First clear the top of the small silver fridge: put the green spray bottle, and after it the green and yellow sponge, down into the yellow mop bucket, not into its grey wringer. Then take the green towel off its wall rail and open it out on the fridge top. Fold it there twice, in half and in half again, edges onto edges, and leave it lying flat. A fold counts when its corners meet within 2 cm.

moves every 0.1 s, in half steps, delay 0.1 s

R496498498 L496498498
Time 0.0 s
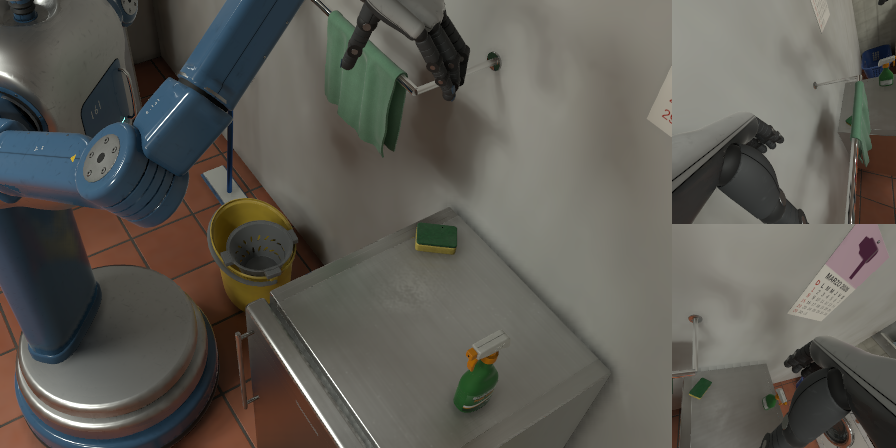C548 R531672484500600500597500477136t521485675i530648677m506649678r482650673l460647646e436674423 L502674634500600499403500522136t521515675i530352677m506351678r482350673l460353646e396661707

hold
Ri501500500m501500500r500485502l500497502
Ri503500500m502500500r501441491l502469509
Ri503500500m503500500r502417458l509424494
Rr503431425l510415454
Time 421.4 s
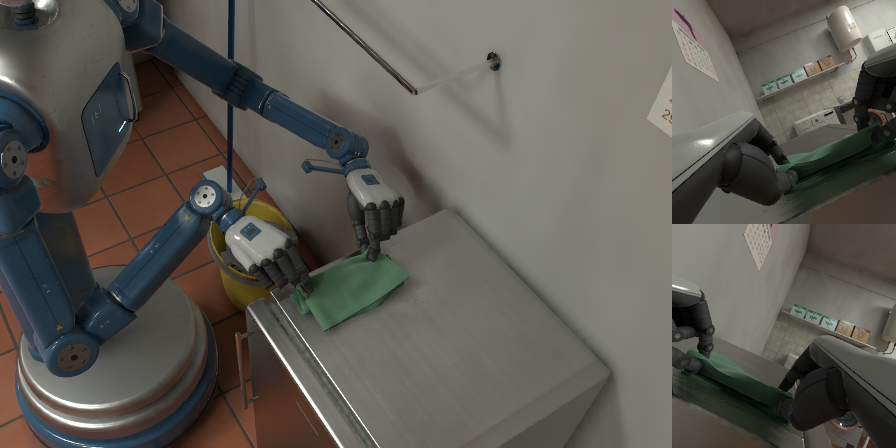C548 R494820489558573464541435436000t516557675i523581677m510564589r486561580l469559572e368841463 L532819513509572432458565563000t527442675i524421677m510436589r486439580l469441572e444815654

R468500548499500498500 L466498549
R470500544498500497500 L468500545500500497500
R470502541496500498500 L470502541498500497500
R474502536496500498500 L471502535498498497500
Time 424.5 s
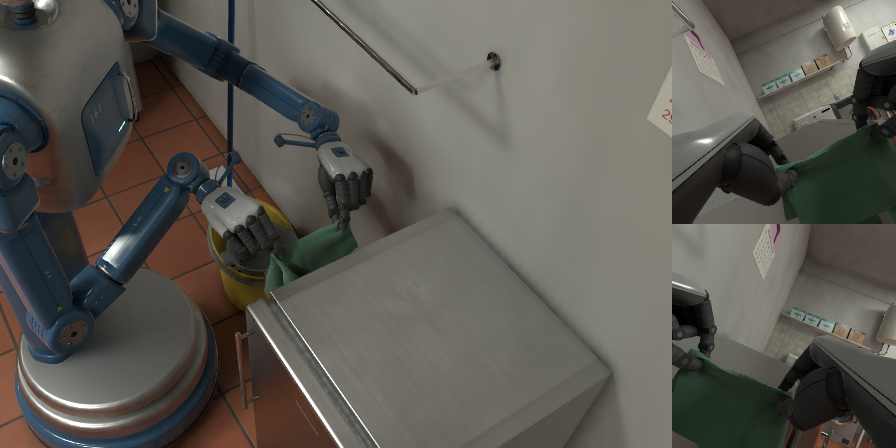C548 R479823512558572463541434437000t516557675i523581677m510564589r486561580l469559572e361844477 L517822536511574434459564565000t527442675i524421677m510436589r486439580l469441572e427810678

hold
hold
hold
hold
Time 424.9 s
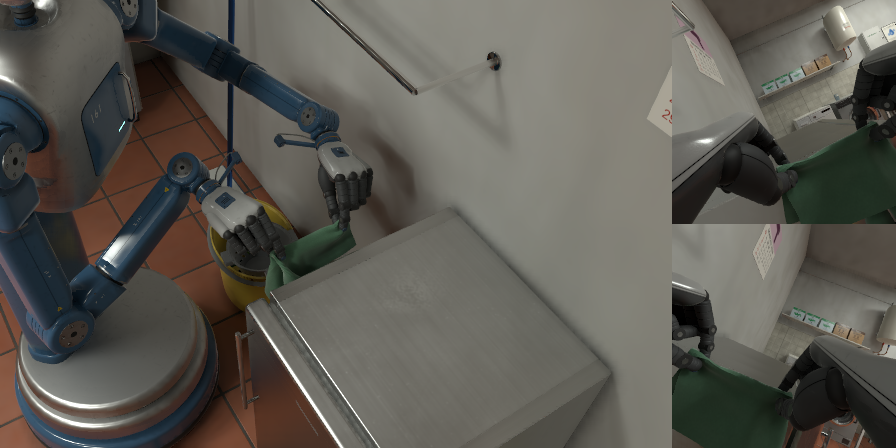C548 R479823512558572463541434437000t516557675i523581677m510564589r486561580l469559572e360844477 L517822536511574434459564565000t527442675i524421677m510436589r486439580l469441572e428810678

hold
hold
hold
hold
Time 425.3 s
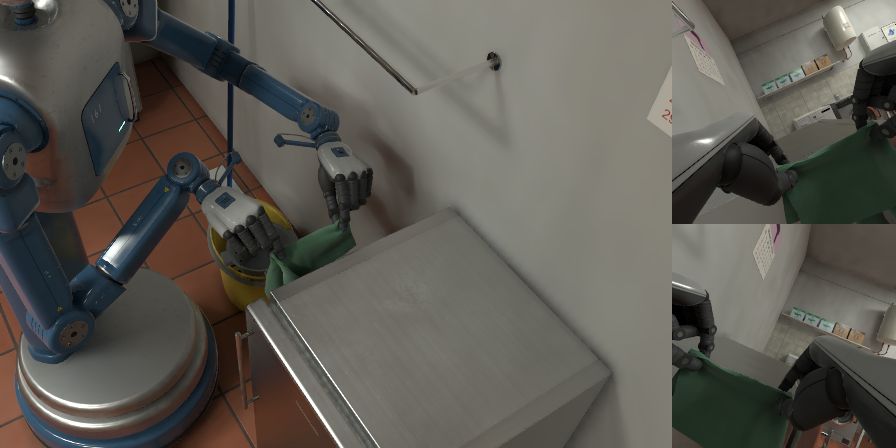C548 R479823512558572463541434437000t516557675i523581677m510564589r486561580l469559572e360844477 L517822536511574434459564565000t527442675i524421677m510436589r486439580l469441572e428810678

hold
hold
hold
hold
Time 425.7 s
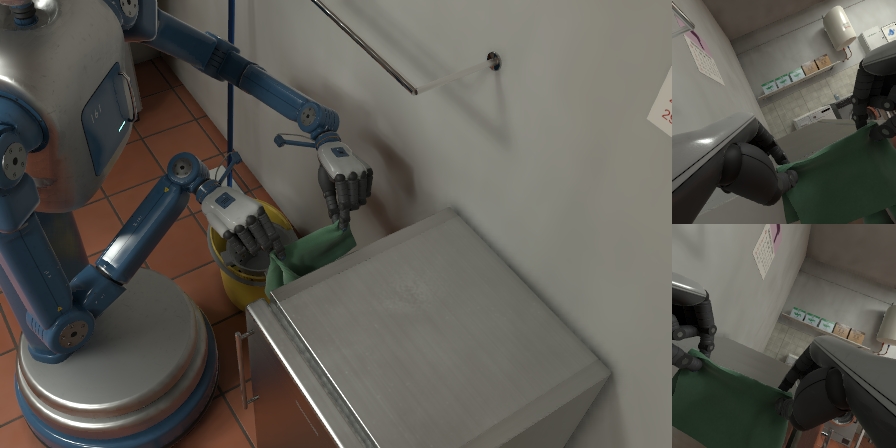C548 R479823512558572463541434437000t516557675i523581677m510564589r486561580l469559572e360844477 L517822536511574434459564565000t527442675i524421677m510436589r486439580l469441572e427810678

hold
hold
hold
hold
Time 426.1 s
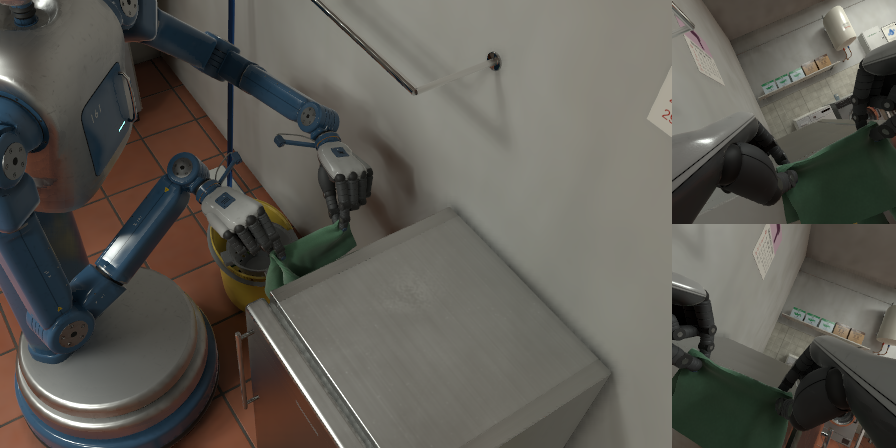C548 R479823512558572463541434437000t516557675i523581677m510564589r486561580l469559572e360844477 L517822536511574434459564565000t527442675i524421677m510436589r486439580l469441572e427810678

hold
hold
hold
hold
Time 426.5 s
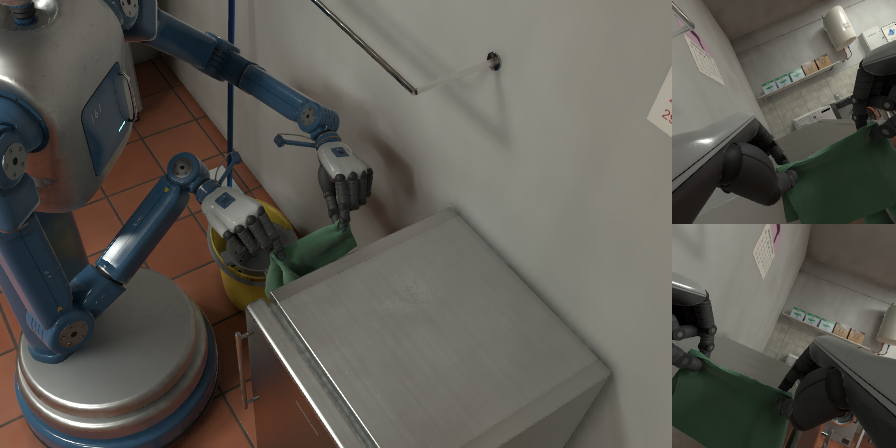C548 R479823512558572463541434437000t516557675i523581677m510564589r486561580l469559572e360844477 L517822536511574434459564565000t527442675i524421677m510436589r486439580l469441572e427810678

hold
hold
hold
hold
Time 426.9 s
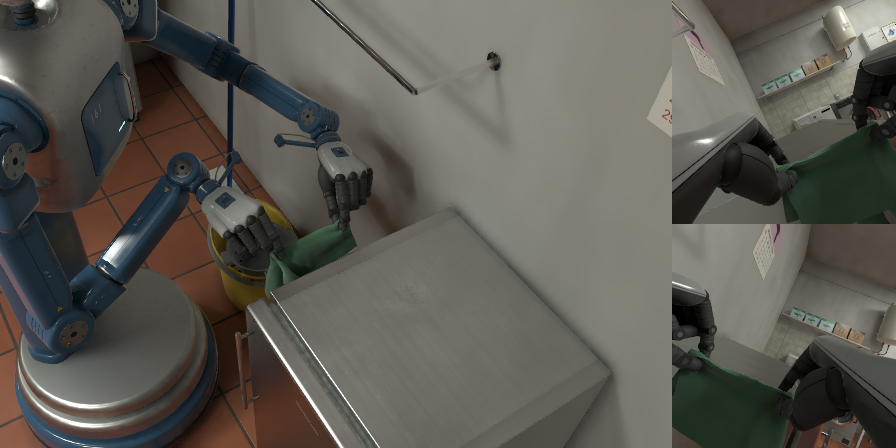C548 R479823512558572463541434437000t516557675i523581677m510564589r486561580l469559572e360844477 L517822536511574434459564565000t527442675i524421677m510436589r486439580l469441572e427810678

hold
hold
hold
hold
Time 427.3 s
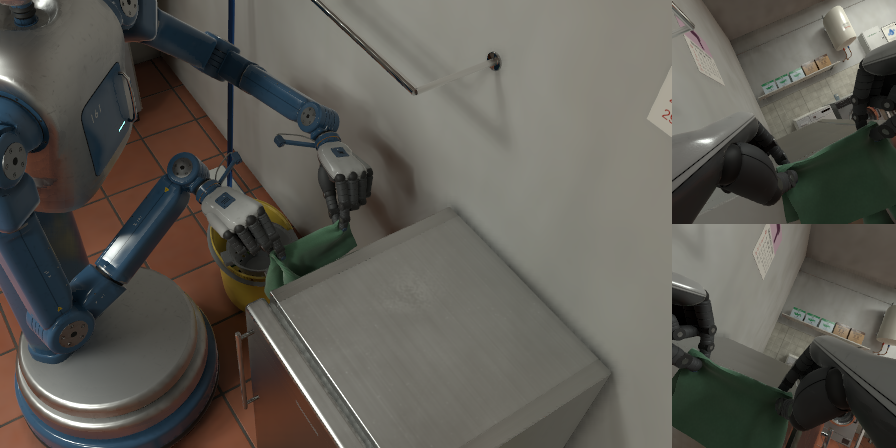C548 R479823512558572463541434437000t516557675i523581677m510564589r486561580l469559572e360844477 L517822536511574434459564565000t527442675i524421677m510436589r486439580l469441572e427810678

hold
hold
hold
hold
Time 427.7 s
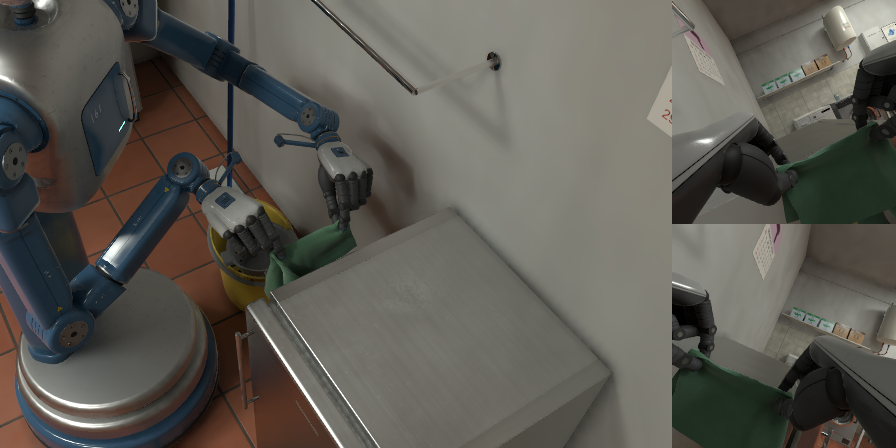C548 R479823512558572463541434437000t516557675i523581677m510564589r486561580l469559572e360844477 L517822536511574434459564565000t527442675i524421677m510436589r486439580l469441572e427810678

hold
hold
hold
hold
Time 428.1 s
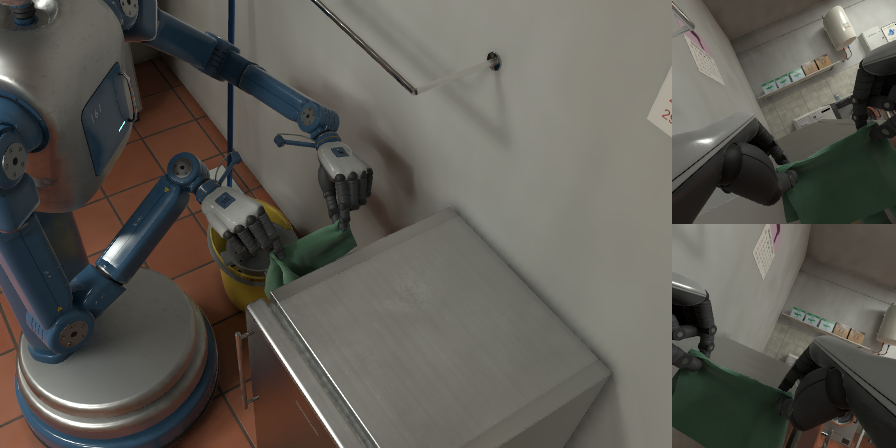C548 R479823512558572463541434437000t516557675i523581677m510564589r486561580l469559572e360844477 L517822536511574434459564565000t527442675i524421677m510436589r486439580l469441572e427810678

hold
hold
hold
hold
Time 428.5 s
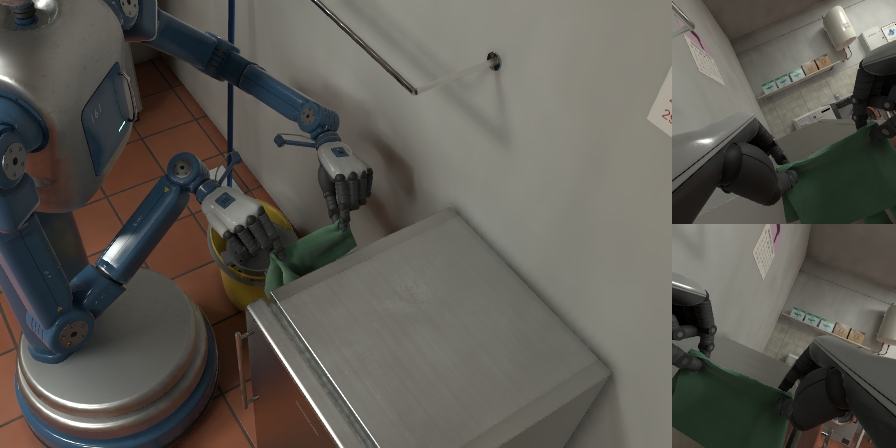C548 R479823512558572463541434437000t516557675i523581677m510564589r486561580l469559572e360844477 L517822536511574434459564565000t527442675i524421677m510436589r486439580l469441572e427810678

hold
hold
hold
hold
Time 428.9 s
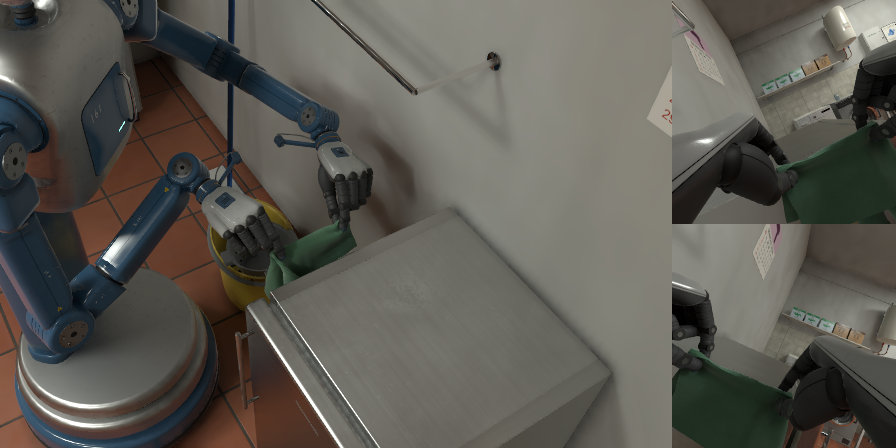C548 R479823512558572463541434437000t516557675i523581677m510564589r486561580l469559572e360844477 L517822536511574434459564565000t527442675i524421677m510436589r486439580l469441572e427810678

hold
hold
hold
hold
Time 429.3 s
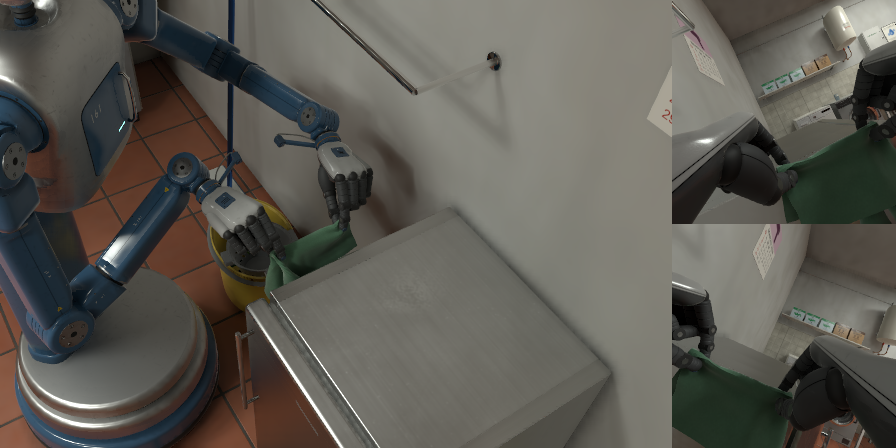C548 R479823512558572463541434437000t516557675i523581677m510564589r486561580l469559572e360844477 L517822536511574434459564565000t527442675i524421677m510436589r486439580l469441572e427810678

hold
hold
R498476497496498498500 L496476495498498497500
R500450493491498494500e523498491 L499450491496496495500
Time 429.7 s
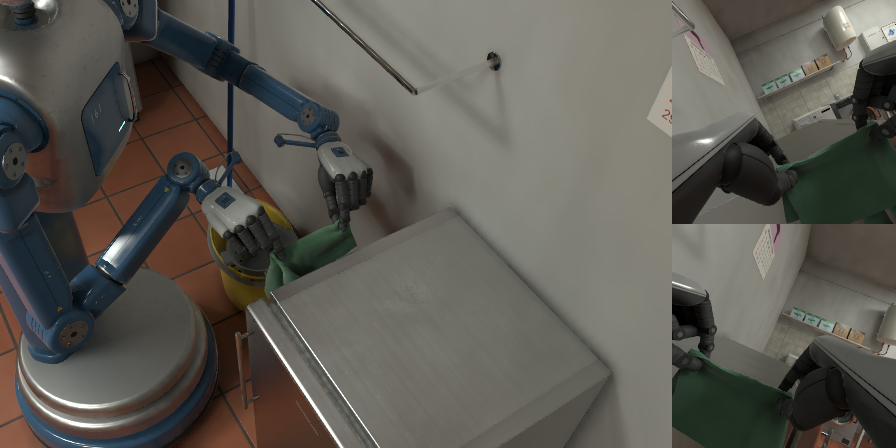C548 R479822512558572463541434437000t516557675i523581677m510564589r486561580l469559572e360844477 L517822536512574434458564565000t527443675i524421677m510436589r486439580l469441572e427810678

R500426490486498491500e535496487 L499424488494494495500
R501414487485498489500e538494487 L501412487494492495500
R501410484482498488500e538494485 L501408484494492495500
R500410480483498487500e539492479 L502406479493494493500
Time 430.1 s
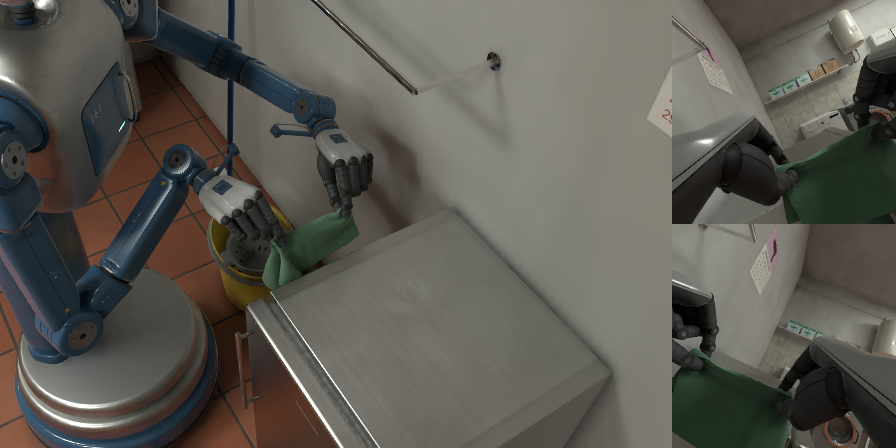C548 R480809510562566458538427443000t516557675i523581677m510564589r486561580l469559572e366844475 L517809534516571432458568561000t527442675i524421677m510436589r486439580l469441572e429809678

R502414469482496486500e535490463 L503410466493496493500
R502414454483494483500e529488445 L504410455494498495500
R503420439483494483500e522484425 L504416440496502498500
R502426432484494482500e516478412 L505418432496504498500
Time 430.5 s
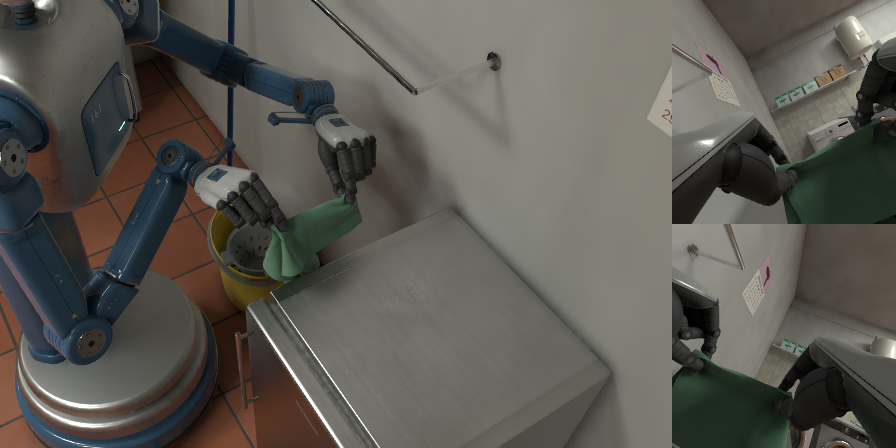C548 R481789503570553452532417455000t516557675i523582678m510564589r486561580l469559572e373842469 L519789527521567429459572556000t527442675i524421677m510436589r486439580l469441572e434811671

R505428428484494482500e511474403 L507422428496506498500
R503430426484494482500e507470401 L507426428498506497500
R508434423487494485500e506466402 L512430425498506497500
R513442419489496488500t507522492e503462404 L516438419496504498500
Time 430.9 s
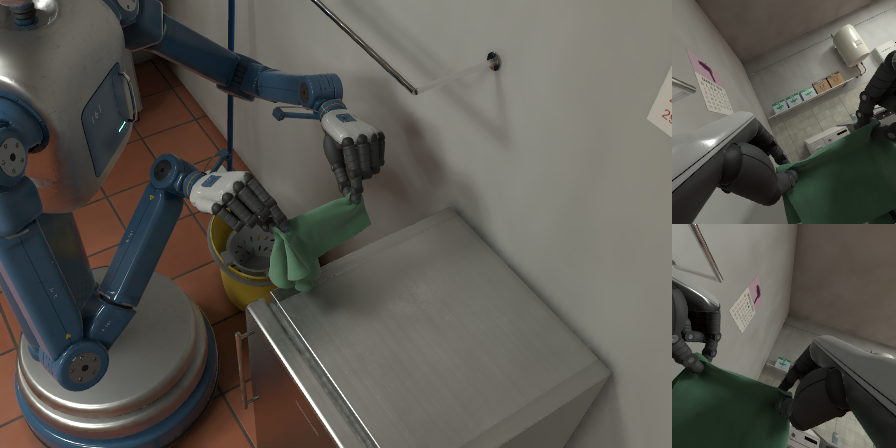C548 R483774488577540450524409465000t517558674i523582678m510564589r486561580l469559572e375837451 L521774512518566427462573557000t527442675i524421677m510436589r486439580l469441572e447811657

R521456416e502464414 L524456416494504499500
R527472414e502466427 L528472416
R532482415503502500500e500468438 L532486415
R535488415505504504500e501470447 L535490415496498501500
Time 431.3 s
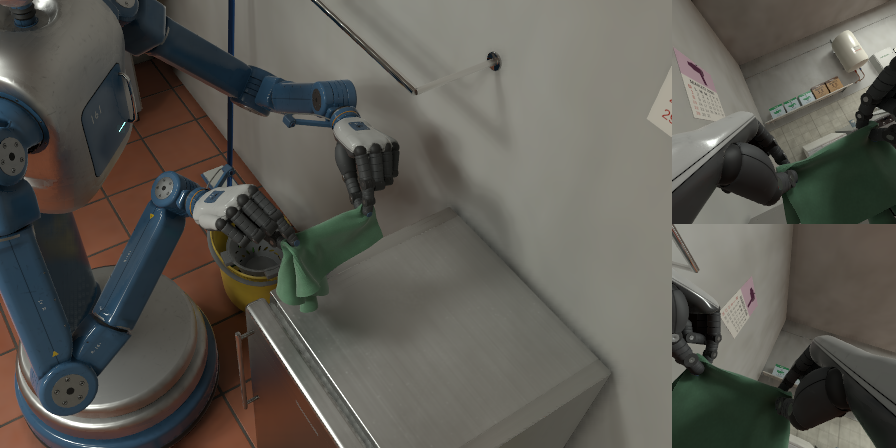C548 R489766471579536450522408469000t517558674i522582678m510564589r486561580l469559572e376830434 L526766495516565425464574556000t527442675i524421677m510436589r486439580l469441572e459809640

R535494418506504505500e503472453 L535496418
R532502428506504505500e502478462 L532504428494498499500
R522518462506504505500e499492486 L523522464
R510536503506502505500e498508514 L512540506
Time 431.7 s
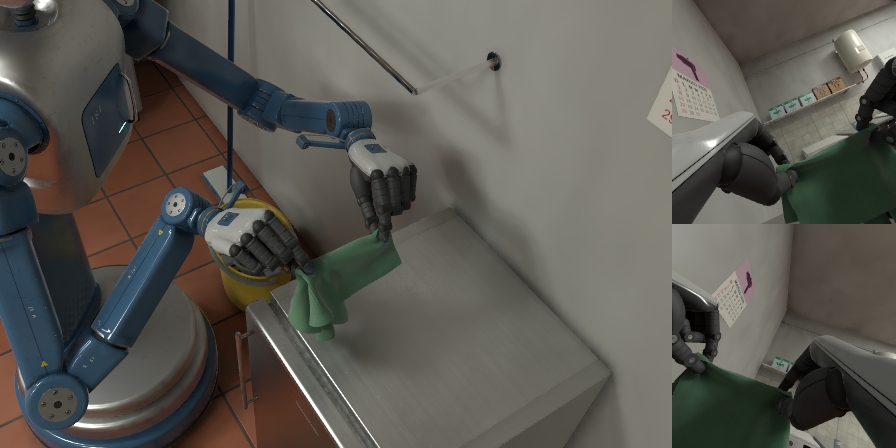C548 R495765456576540450524410464000t517558675i523582678m510564589r486561580l469559572e376824423 L532765480515563424463575555000t527442675i524421677m510436589r486439580l469441572e465807624

R501544536505502504500e499522536 L504548539
R499540550505502504500e504526544 L499544550498500501500
R501536553505502504500i505474490e512524551 L503538555
R504534554506500505500e516524553 L504534556
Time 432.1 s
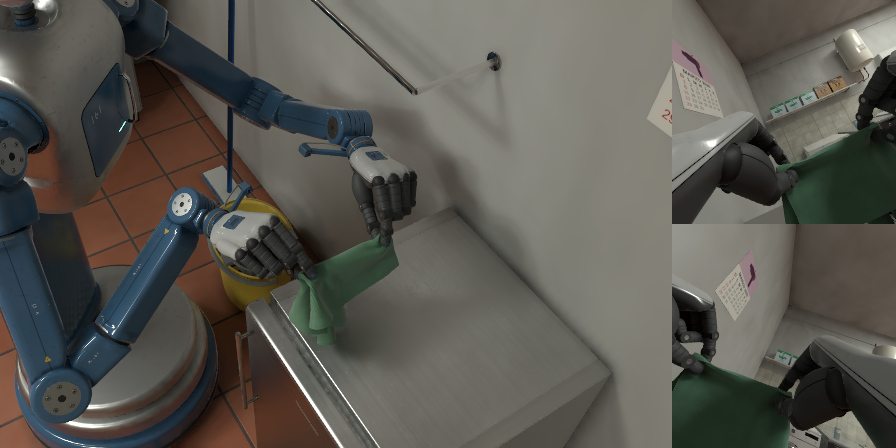C548 R496774461574545451527412460000t517558675i523582678m510564589r486561580l469559572e375827428 L534774485516563424463575554000t527442675i524421677m510436589r486439580l469441572e461810629

R505532558506500505500e519524553 L504532556
R505530558506500505500t506523491e520522555 L502530558503502500500
R503528559508500504500e517520554 L502530558
R502528558508500504500e516518553 L503530559
